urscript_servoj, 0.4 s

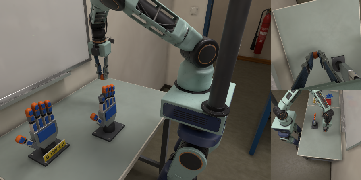R joints -47 54 -69 107 56 60 41, 507 -22 187, 1 -6 -100, -100 -9 -1, 21. Torso joints 435. Base. Camera -124 759 644, 42 -77 -48, -87 -49 1
servoj([-0.8281, 0.9458, -1.1969, 1.8702, 0.9747, 1.0485, 0.7160])
rq_move(216)
set_torso([0.435])
set_base([0.000, 0.000, 0.0000])

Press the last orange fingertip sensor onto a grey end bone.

servoj([-1.2027, 0.8371, -1.3839, 2.0154, 0.8783, 1.1109, 0.9258])
rq_move(255)
set_base([0.000, 0.000, -0.0001])
